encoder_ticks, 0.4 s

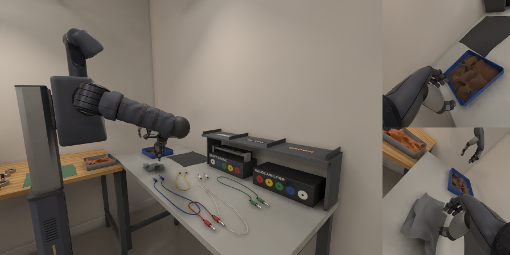R joints 68 21 -95 96 67 -40 1, 449 83 68, 0 5 -100, 21 98 5, 40, tips 15 19 124, 21 75 126, 4 75 125, -13 75 122, -28 76 109. L joints 42 84 -55 104 74 -42 14, 505 442 153, 0 0 -100, -99 16 0, 50, tips 15 -14 125, 21 -79 125, 4 -79 125, -12 -80 122, -28 -82 109. Torso joints 781. Base. Camera -33 -955 432, 58 80 -15, 81 -59 -2
2817,2290,966,3146,2814,1596,2057,40,15,19,124,21,75,126,4,75,125,-13,75,122,-28,76,109,2528,3009,1418,3229,2891,1570,2210,50,15,-14,125,21,-79,125,4,-79,125,-12,-80,122,-28,-82,109,781,0,0,2048

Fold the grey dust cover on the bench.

2792,2218,958,3076,2696,1564,2209,41,15,19,124,21,75,126,4,75,125,-13,75,122,-28,77,109,2529,3009,1419,3230,2892,1569,2209,50,15,-14,125,21,-79,125,4,-79,125,-12,-80,122,-28,-82,109,781,0,0,2048
